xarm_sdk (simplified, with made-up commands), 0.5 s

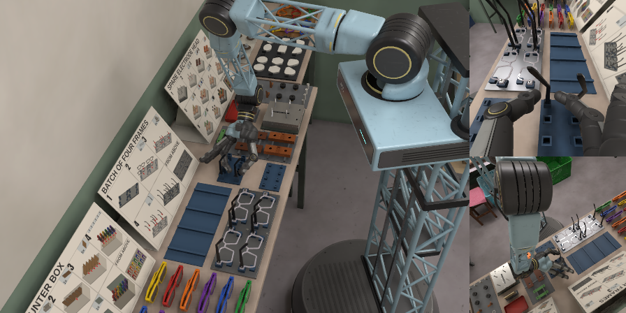R 483 -233 70, 30 73 -61, 92 -38 -1, 24, tips 0 -25 176, 30 122 159, 0 23 178, -30 125 157. Camera 528 1028 1390, -2 -71 -71, -99 10 -7
arm.set_servo_cartesian([483.3, -233.4, 69.9, -179.4, -52.2, 66.9])
arm.set_gripper_position(136)
arm.move_thumb(0.0, -24.9, 175.6)
arm.move_index(30.3, 122.2, 159.3)
arm.move_middle(0.0, 22.7, 178.0)
arm.move_ring(-30.3, 124.6, 156.9)

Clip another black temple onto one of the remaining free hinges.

arm.set_gripper_position(57)
arm.move_thumb(0.0, -18.2, 175.5)
arm.move_index(30.3, 124.9, 156.7)
arm.move_middle(0.0, 13.9, 178.0)
arm.move_ring(-30.3, 124.6, 157.5)
